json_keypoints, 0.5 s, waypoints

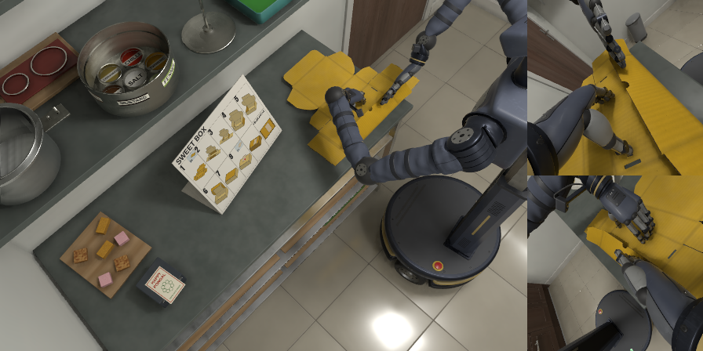R 350 -51 917, -68 54 -50, 73 47 -50, 28, tips 55 104 75, 27 141 100, 5 153 102, -17 143 99, -40 123 85. L 521 56 836, 1 -2 -100, 12 99 -2, 96, tips 15 12 123, 21 -105 124, 4 -107 125, -13 -107 122, -28 -105 102. Base. Camera 43 1030 2392, 34 -31 -89, -79 -61 -9
{"right": {"points": [431.6, -115.0, 977.1, 332.3, -61.9, 929.1, 367.6, -39.4, 905.2], "thumb": [55.4, 103.9, 74.6], "index": [26.6, 140.8, 100.3], "middle": [4.5, 153.3, 102.2], "ring": [-17.3, 143.4, 99.1], "little": [-39.7, 123.3, 84.7]}, "left": {"points": [520.1, 58.0, 955.8, 528.6, 113.4, 834.9, 514.4, -1.8, 836.8], "thumb": [14.9, 12.0, 122.7], "index": [21.2, -105.4, 123.9], "middle": [4.1, -106.6, 125.3], "ring": [-12.8, -106.8, 121.7], "little": [-28.4, -104.6, 102.1]}, "base": [0.0, 0.0, 0.000]}

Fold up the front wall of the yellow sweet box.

{"right": {"points": [444.8, -119.5, 957.4, 345.2, -65.3, 911.3, 380.3, -43.9, 885.8], "thumb": [55.4, 103.8, 74.6], "index": [26.6, 143.9, 96.3], "middle": [4.6, 153.3, 102.3], "ring": [-42.0, 154.1, 74.8], "little": [-39.8, 123.2, 84.7]}, "left": {"points": [522.2, 56.6, 949.0, 529.8, 114.1, 829.0, 514.8, -0.9, 829.0], "thumb": [15.0, 12.1, 122.6], "index": [21.2, -106.1, 123.7], "middle": [6.1, -103.9, 126.3], "ring": [-13.0, -107.1, 121.4], "little": [-28.3, -105.3, 101.7]}, "base": [0.1, 0.0, 0.000]}
